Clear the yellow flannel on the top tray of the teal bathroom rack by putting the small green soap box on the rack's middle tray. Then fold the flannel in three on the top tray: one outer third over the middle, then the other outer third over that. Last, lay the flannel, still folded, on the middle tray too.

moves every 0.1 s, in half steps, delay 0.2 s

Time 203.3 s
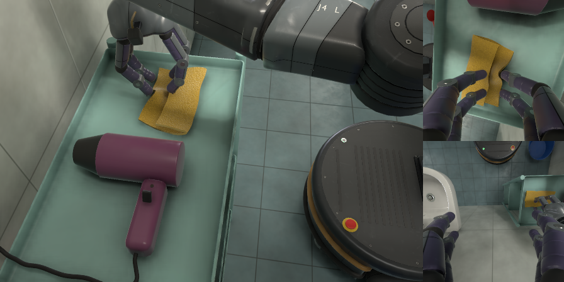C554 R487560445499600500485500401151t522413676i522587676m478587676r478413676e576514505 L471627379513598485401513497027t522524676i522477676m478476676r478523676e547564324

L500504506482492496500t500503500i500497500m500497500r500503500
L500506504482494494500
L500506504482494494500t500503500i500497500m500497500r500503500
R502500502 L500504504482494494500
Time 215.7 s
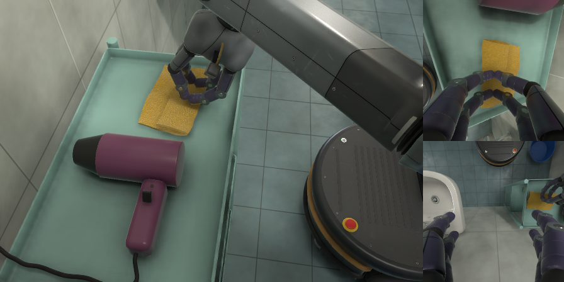C554 R491558449500600500485500401151t522413676i522587676m478587676r478413676e579513509 L487627374462592509410461521000t522509676i522493676m478492676r478508676e574567282

Lr500496498
hold
hold
hold
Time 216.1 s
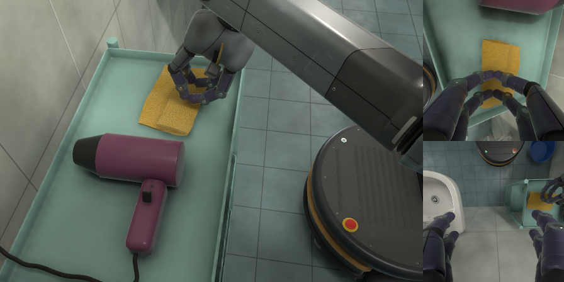C554 R491558449500600500485500401151t522413676i522587676m478587676r478413676e579513509 L487627374462592509410461521000t522509676i522493676m478492675r478507676e574567282

hold
Lr500497499
hold
hold
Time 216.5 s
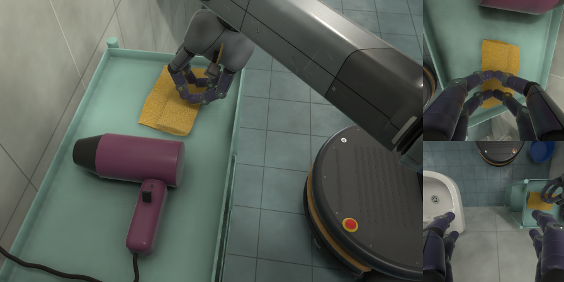C554 R491558449500600500485500401151t522413676i522587676m478587676r478413676e579513509 L487627374462592509410461521000t522509676i522493676m478491675r478507675e574567282

hold
hold
hold
hold
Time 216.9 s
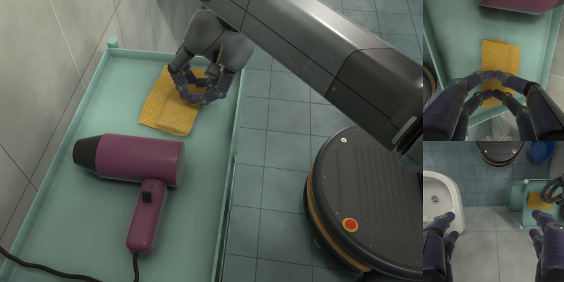C554 R491558449500600500485500401151t522413676i522587676m478587676r478413676e579513509 L487627374462592509410461521000t522509676i522493676m478491675r478508676e574567282

hold
hold
hold
hold
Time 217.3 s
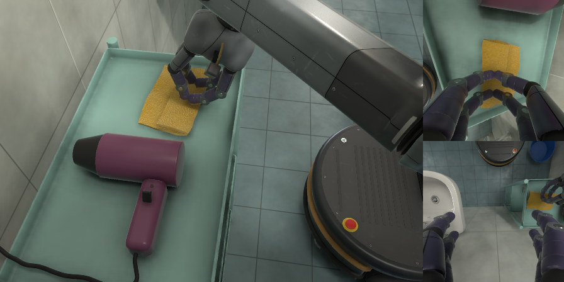C554 R491558449500600500485500401151t522413676i522587676m478587676r478413676e579513509 L487627374462592509410461521000t522509676i522493676m478491675r478508676e574567282

L490496502498500492500
L476492505496500484500t500502499i500498499m500498499r500502499
L466490507493502476500t500513501i500486501m500486501r500515501
L462490509493502472500t500521501i500476501m500477501r500524501
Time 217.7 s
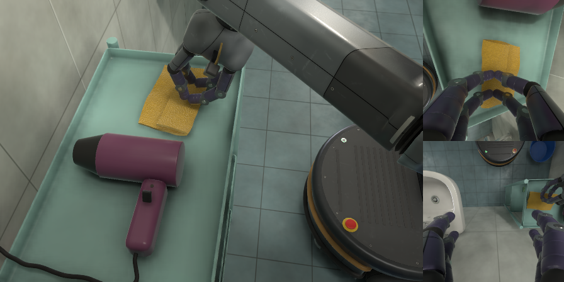C554 R491558449500600500485500401151t522413676i522587676m478587676r478413676e579513509 L487627374464593508410463521000t522509676i522493676m478491675r478508676e573567283

L460492509493502470500t500520501i500477501m500478501r500523501
L460494509493502470500r500514500
L458498509491502470500t500504500i500494500m500495500
L458502509491502472500
